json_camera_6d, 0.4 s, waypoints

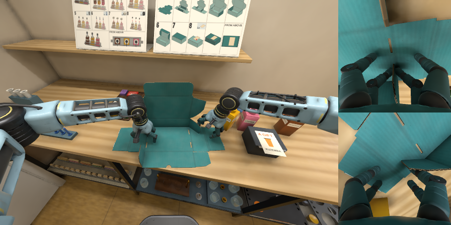R 195 87 581, -15 62 77, -71 -61 35, 59, tips 18 -37 131, 19 38 131, -19 37 131, -19 -37 132. L -114 121 571, 2 65 76, -99 -9 10, 76, tips 19 48 131, 19 -44 131, -19 -7 130, -19 7 130. Base. Head 0 43. Camera 496, 0 -73 -68
{"right": {"position": [0.195, 0.087, 0.581], "rotation": [-0.691, 0.493, -0.528, -0.707, -0.612, 0.355], "gripper": 0.059, "thumb": [0.018, -0.037, 0.131], "index": [0.019, 0.038, 0.131], "middle": [-0.019, 0.037, 0.131], "ring": [-0.019, -0.037, 0.132]}, "left": {"position": [-0.114, 0.121, 0.571], "rotation": [-0.139, 0.756, -0.640, -0.990, -0.094, 0.105], "gripper": 0.076, "thumb": [0.019, 0.048, 0.131], "index": [0.019, -0.044, 0.131], "middle": [-0.019, -0.007, 0.130], "ring": [-0.019, 0.007, 0.130]}, "base": [0.000, 0.000, 0.000], "head": [-0.002, 0.750]}

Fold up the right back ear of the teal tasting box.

{"right": {"position": [0.170, 0.098, 0.574], "rotation": [-0.420, 0.615, -0.668, -0.879, -0.459, 0.129], "gripper": 0.057, "thumb": [0.018, -0.037, 0.131], "index": [0.019, 0.036, 0.131], "middle": [-0.019, 0.037, 0.132], "ring": [-0.019, -0.037, 0.132]}, "left": {"position": [-0.116, 0.132, 0.580], "rotation": [-0.140, 0.757, -0.638, -0.990, -0.097, 0.102], "gripper": 0.077, "thumb": [0.019, 0.049, 0.132], "index": [0.019, -0.045, 0.132], "middle": [-0.019, 0.001, 0.127], "ring": [-0.019, -0.002, 0.126]}, "base": [0.000, 0.000, 0.000], "head": [-0.003, 0.750]}
